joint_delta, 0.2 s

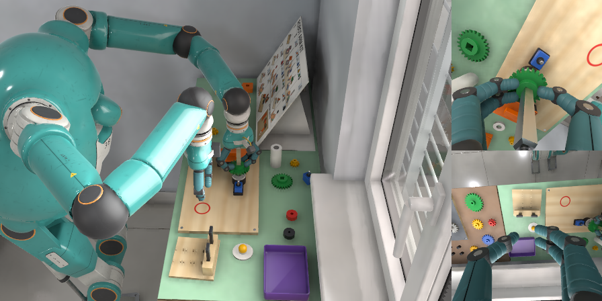R joints 84 85 -49 124 101 -96 -21, 397 -270 262, 0 0 -100, 13 99 0, 25, tips 0 -21 145, 12 21 146, -12 21 146. L joints 90 30 -73 82 -105 85 -87, 504 8 72, 2 1 -100, -92 -38 -2, 25, tips 0 24 130, 12 -19 130, -12 -19 131. Torso joints 438. Base. Camera 414 -1147 1114, 3 76 -65, 100 -7 -3

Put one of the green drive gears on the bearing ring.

R501500500500500499500501t500500500i500500500m500500500 L499505500504500500500505t500503500i500497500m500497500 B500500500
